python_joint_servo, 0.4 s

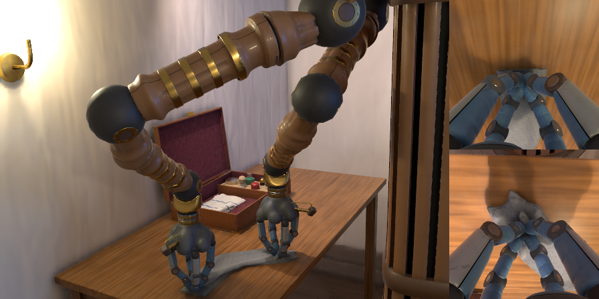R joints -87 72 147 122 143 60 81, 316 -113 806, 0 0 -100, 78 62 0, 4, tips 0 -11 180, 14 1 180, 0 13 180, -15 1 180. L joints 38 73 -135 107 -125 57 126, 479 151 807, 0 0 -100, 78 62 0, 2, tips 0 10 180, 10 -1 180, -1 -12 180, -10 -2 179. Torso joints 523. Base. Camera -106 1206 1484, 39 -89 -25, -92 -39 -5
right.servo_j([-1.515, 1.249, 2.565, 2.134, 2.503, 1.041, 1.408])
right.gripper.move(0.004)
right.move_thumb(0.000, -0.011, 0.180)
right.move_index(0.014, 0.001, 0.180)
right.move_middle(0.000, 0.013, 0.180)
right.move_ring(-0.015, 0.001, 0.180)
left.servo_j([0.662, 1.273, -2.354, 1.873, -2.187, 0.986, 2.196])
left.gripper.move(0.002)
left.move_thumb(0.000, 0.010, 0.180)
left.move_index(0.010, -0.001, 0.180)
left.move_middle(-0.001, -0.012, 0.180)
left.move_ring(-0.010, -0.002, 0.179)
torso.move(0.523)
base.move(0.000, 0.000, 0.000)

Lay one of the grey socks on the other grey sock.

right.servo_j([-1.553, 1.230, 2.563, 2.148, 2.517, 1.069, 1.431])
right.gripper.move(0.044)
right.move_thumb(0.000, -0.032, 0.179)
right.move_index(0.035, 0.000, 0.178)
right.move_middle(0.000, 0.036, 0.179)
right.move_ring(-0.035, 0.000, 0.179)
left.servo_j([0.675, 1.282, -2.360, 1.879, -2.186, 0.981, 2.189])
left.gripper.move(0.044)
left.move_thumb(0.000, 0.034, 0.179)
left.move_index(0.034, 0.000, 0.181)
left.move_middle(0.000, -0.032, 0.178)
left.move_ring(-0.036, 0.000, 0.179)
torso.move(0.522)
